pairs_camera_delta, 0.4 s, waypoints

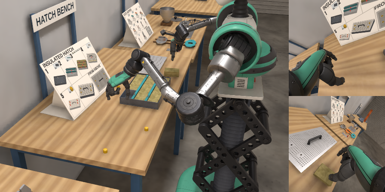R 166 -245 1932, -12 84 52, -1 -53 85, 48, tips 15 3 125, 15 90 126, 6 44 74, -10 40 66, -22 39 59. L -117 5 1418, 1 88 48, 100 -2 2, 44, tips 15 -6 124, 15 -87 126, 6 -44 74, -10 -40 66, -21 -39 59. Base. Camera 831, 1 -88 -48

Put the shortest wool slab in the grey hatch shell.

R: position x=+19 y=+46 z=-5 rotation rx=-2.8 ry=+5.3 rz=+8.9 grip=+1 thumb thumb_x=+0 thumb_y=+0 thumb_z=+0 index index_x=+0 index_y=+0 index_z=+0 middle middle_x=+0 middle_y=+0 middle_z=+0 little little_x=+0 little_y=+0 little_z=+0 | L: position x=-48 y=+71 z=-125 rotation rx=-14.0 ry=-9.4 rz=-3.3 grip=-1 thumb thumb_x=+0 thumb_y=+1 thumb_z=+0 index index_x=+0 index_y=+0 index_z=+0 middle middle_x=+0 middle_y=+0 middle_z=+0 ring ring_x=+0 ring_y=+0 ring_z=+0 little little_x=+0 little_y=+0 little_z=+0
